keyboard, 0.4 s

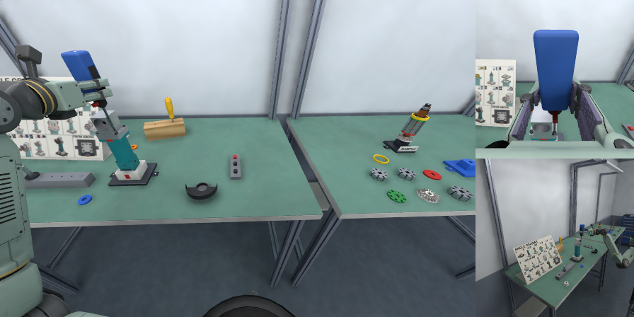R -379 141 472, -2 17 98, 100 0 2, 41. Base. Head 9 39. Camera 482, 0 63 78, 100 0 0

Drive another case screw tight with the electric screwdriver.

> f1 w1 x9
